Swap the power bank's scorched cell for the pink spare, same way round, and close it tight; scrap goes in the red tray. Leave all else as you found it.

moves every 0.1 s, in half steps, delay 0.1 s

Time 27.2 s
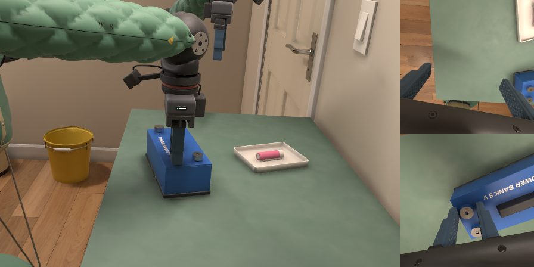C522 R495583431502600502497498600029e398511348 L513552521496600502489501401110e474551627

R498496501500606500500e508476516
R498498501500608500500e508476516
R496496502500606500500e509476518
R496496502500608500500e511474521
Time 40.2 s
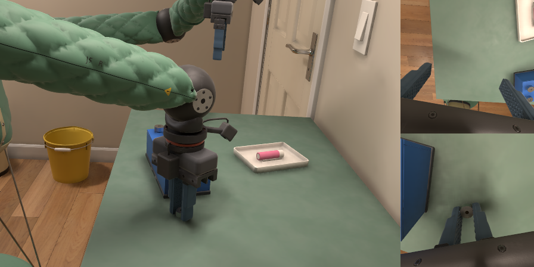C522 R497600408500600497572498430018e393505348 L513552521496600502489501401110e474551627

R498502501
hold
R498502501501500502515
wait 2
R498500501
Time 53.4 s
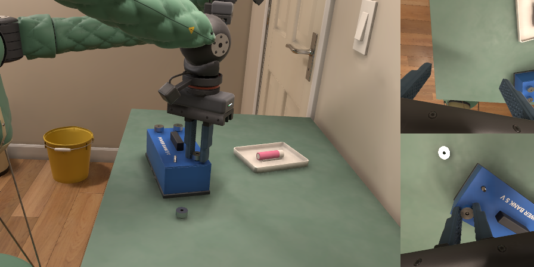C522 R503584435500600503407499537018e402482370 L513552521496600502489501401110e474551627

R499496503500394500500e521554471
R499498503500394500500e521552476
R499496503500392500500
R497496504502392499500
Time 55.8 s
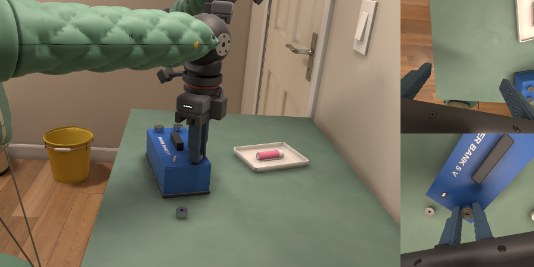C522 R505584433503600501530498595018e408520350 L513552521496600502489501401110e474551627

R499496503500412500500e508474516
R499496503500434500500e505464520
R499496503500462500500e506474517
R499496503500486500500e510492511
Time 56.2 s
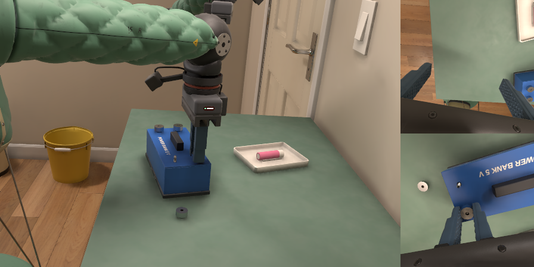C522 R504584434502600502472498596018e407514351 L513552521496600502489501401110e474551627

hold
hold
R499496503500502500514
R499496503500502500511
hold
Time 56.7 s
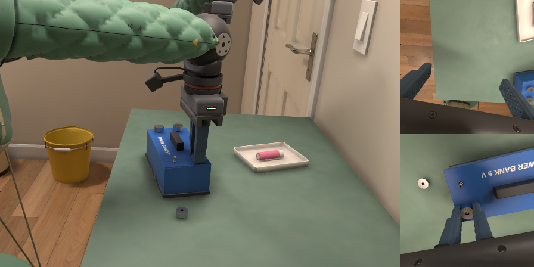C522 R504584434502600502469498595018e406512352 L513552521496600502489501401110e474551627

hold
hold
hold
hold
R496498502500518500500
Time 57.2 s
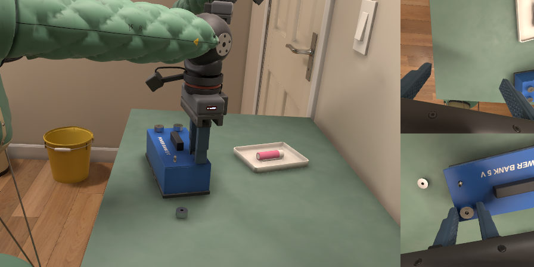C522 R505584435502600503469498595029e406512352 L513552521496600502489501401110e474551627

R496498502500542500500
R499496503500570500500
R499494503500592500500e511484517
R497496504500602500500e511484517
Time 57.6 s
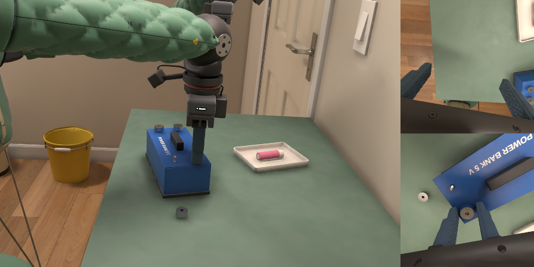C522 R505584434502600502508498600029e406510353 L513552521496600502489501401110e474551627

R498496501498608501500e511480517
R498494501498606501500
R498496501500608500500
R497496504499606498500
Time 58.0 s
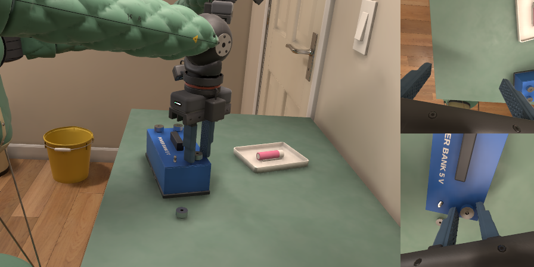C522 R505584432502600500577498564029e405504355 L513552521496600502489501401110e474550627

R496496502498608501500e510474524
R498496501500608500500e512476523
R498496501500608500500e511474526
R499496503500608500500
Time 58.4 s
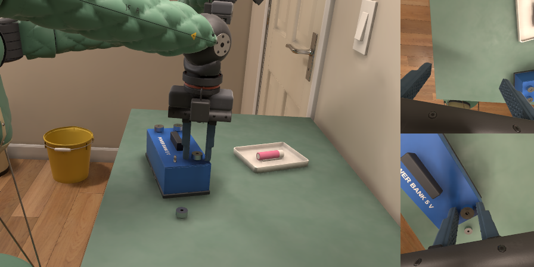C522 R504584431501600498599498487029e404497359 L513552521496600502489501401110e474551627

R499496503500606500500
R499496503500606500500
R499496503500608500500
R496496502498606501500
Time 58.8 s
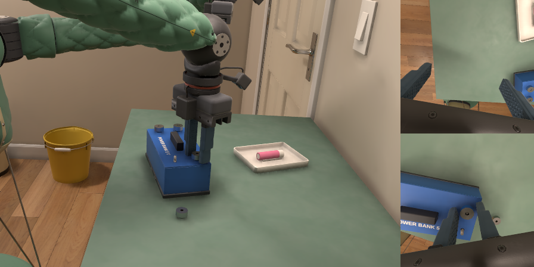C522 R503584431499600498560499420029e403488365 L513552521496600502489501401110e474551627

R496496502498606501500
R499496503500608500500
R498496501500608500500
R498496501500608500500e514480533
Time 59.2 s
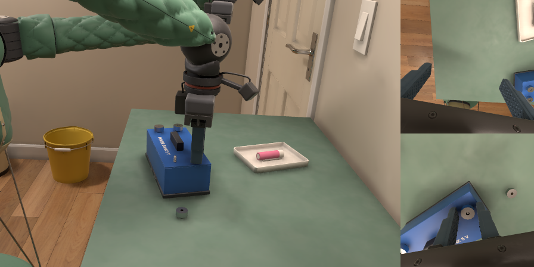C522 R501584432497600499484499401029e402478373 L513552521496600502489501401110e474551627

R498496501500608500500e516498514
R498498501500606500500e518510504
R498498501500606500500e517510503
R496498502500606500500e517510503
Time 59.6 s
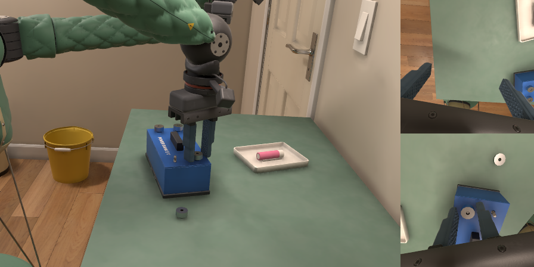C522 R501584433497600501417498444029e402475377 L513552521496600502489501401110e474551627

R496496502500606500500e517510503
R496496502498606501500e518510504
R498496501498608501500e520510504
R499496503499590498500e519520493
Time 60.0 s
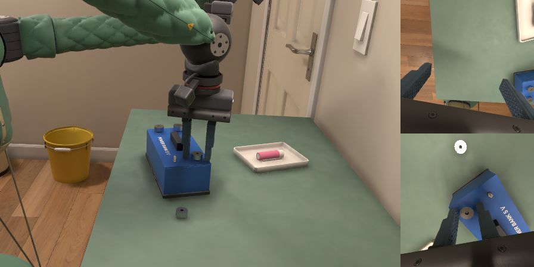C522 R502584435498600503402498521029e402475377 L513552521496600502489501401110e474551627

R498498501499566498500e519532479
R498498501500538500500e519530484
hold
R498496501500502500500
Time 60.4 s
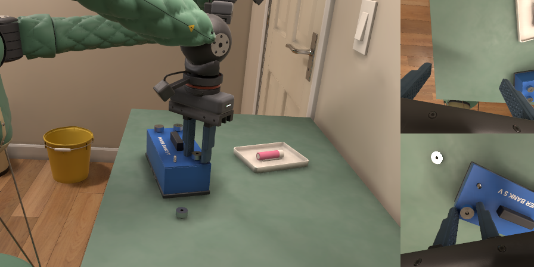C522 R503584435500600503419498559029e402478374 L513552521496600502489501401110e474551627

R496496502500500500480
hold
hold
hold
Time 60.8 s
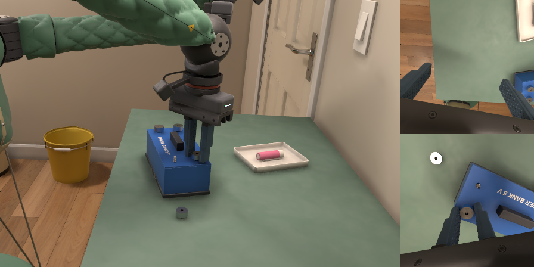C522 R503584435500600503419498559020e402478373 L513552521496600502489501401110e474551627

hold
hold
R499498503500478500500e521534483
R498498501500452500500e521548471
R498498501500424500500e520550468
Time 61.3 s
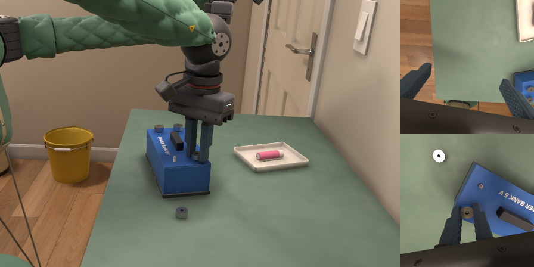C522 R503584435499600503413498549019e402480372 L513552522496600501489501401110e474551627

R498498501500402500500
R498498501502394499500
R498496501502394499500
R498496501500394500500e520550477
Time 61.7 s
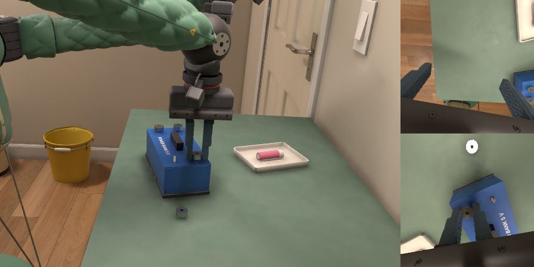C522 R501583434498600502404498470018e403491363 L513552521496600502489501401110e474551627

R500496500500392500500e521550480
R501496502500392500500e521546485
R501496502500394500500e520542486
R501496502500392500500e521540487
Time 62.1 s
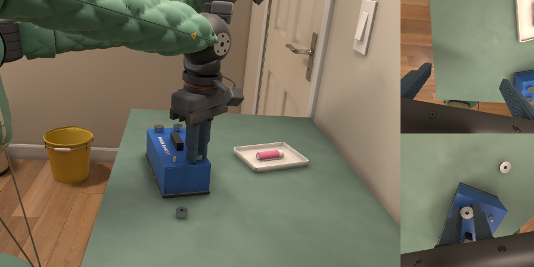C522 R501583433497600500446498416018e404498359 L513552521496600502489501401110e474551627

R501496502500390500500e519538488
R499496503502394499500e518536491
R498498501502394499500e516536492
R498498501500394500500e517534494
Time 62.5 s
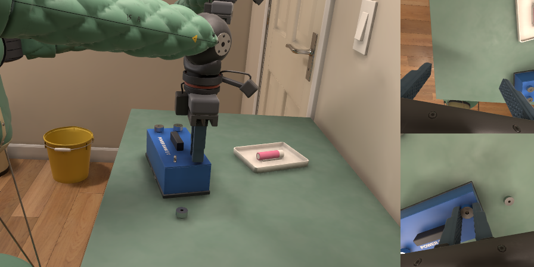C522 R502583431498600498534498406018e405506354 L513552521496600502489501401110e474551627

R498498501500392500500e517536494
R499496503500394500500e517532494
R499496503500392500500e518532495
R497496504502394499500e516528496
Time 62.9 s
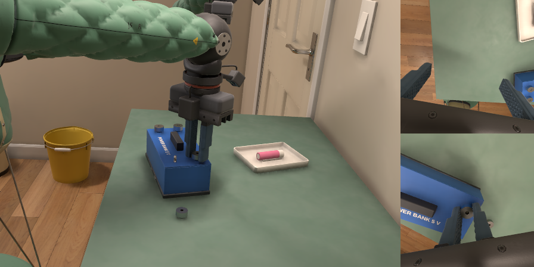C522 R503583430500600497587498451018e406511352 L513552521496600502489501401110e474551627

R497496504502394499500e516528496
R497496504500392500500e517528498
R497496504500390500500e515528499
R497496504500392500500e516526501
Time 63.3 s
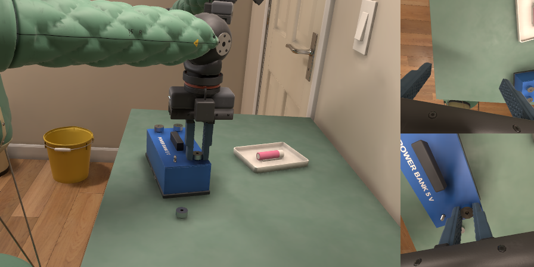C522 R505583431502600498593498538018e407517350 L513552521496600502489501401110e474551627

R497496504500392500500e516526501
R497496504500396500500e515514504
R497496504500396500500e514508506
R497496504500396500500
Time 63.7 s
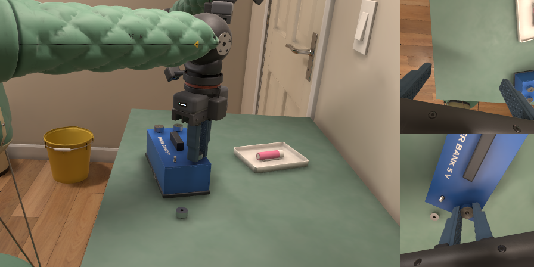C522 R506583433503600500547498588018e408520350 L513552521496600502489501401110e474551627

R496496502500398500500e510490511
R496496502500416500500e506468517
R496496502500434500500e506458521
R496496502500462500500e507472519
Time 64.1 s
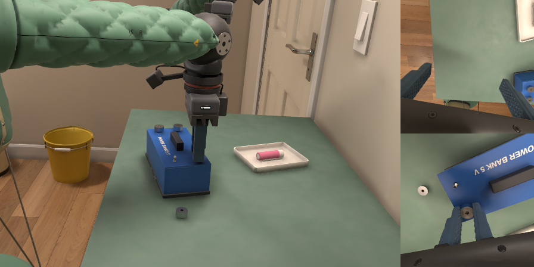C522 R505583434502600502475498597018e407514351 L513552521496600502489501401110e474550628

R496496502500486500500
hold
hold
R496496502500502500514
R496496502500502500511
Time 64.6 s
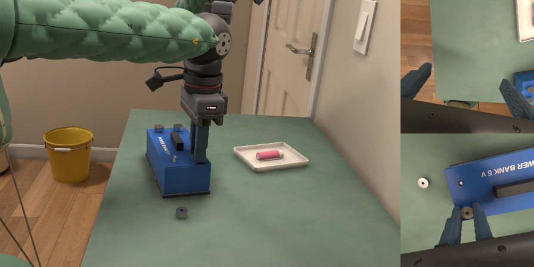C522 R505583435502600503469498595018e406512352 L513552521496600502489501401110e474551627

hold
hold
hold
hold
hold
